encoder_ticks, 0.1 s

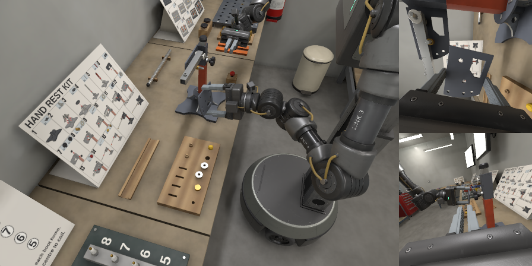R joints 58 37 -103 96 12 31 -124, 468 -10 226, 1 100 0, 100 -1 1, 10. L joints -5 31 -49 125 55 -30 -100, 472 243 180, 97 1 -23, -22 22 -95, 85. Torso joints 877. Base. Camera 295 856 771, 20 -61 -77, -95 -33 1
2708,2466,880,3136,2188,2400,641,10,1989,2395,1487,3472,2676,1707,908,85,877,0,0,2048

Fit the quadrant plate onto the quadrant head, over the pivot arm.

2708,2467,880,3137,2188,2400,641,10,1990,2346,1466,3447,2672,1801,925,77,877,0,0,2048
